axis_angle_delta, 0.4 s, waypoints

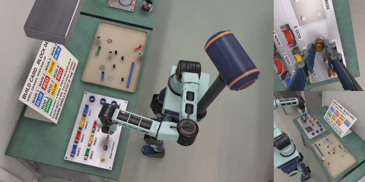R 356 330 115, -2 -2 -100, -100 2 2, 23. Base. Camera 256 789 1641, 0 -43 -90, -97 -21 10

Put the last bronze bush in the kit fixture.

position: -0.3 1.6 -1.2; rotation: 0.99 0.14 0.03 0.5; gripper: 0.0
base: 0.0 0.0 0.0
